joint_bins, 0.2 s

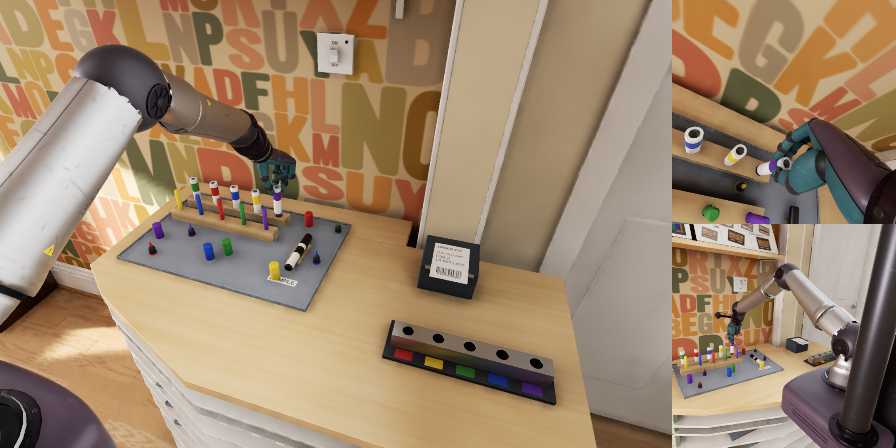R joints 3 64 12 57 -40 28 41, 792 28 115, 0 0 -100, 98 -20 0, 9, tips 16 32 124, 24 53 124, 6 59 125, -10 40 64, -21 39 57. Torso joints 705. Base. Camera 18 -400 643, 76 26 -59, 32 -95 0

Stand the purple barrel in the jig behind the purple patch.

136 114 126 142 129 128 129 0 128 128 128 128 128 128 128 127 128 128 128 126 128 128 127 128 128 128 128
